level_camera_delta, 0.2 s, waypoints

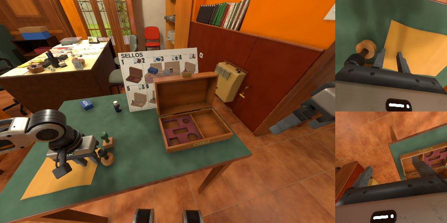R 335 227 185, -4 98 21, -99 -1 -16, 110. L -285 416 175, 0 100 1, -98 0 -20, 32. Base. Camera 429, 0 68 73, 100 0 0

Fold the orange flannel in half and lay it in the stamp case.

R499500501500500500500 L500507498499500500500 B500500500
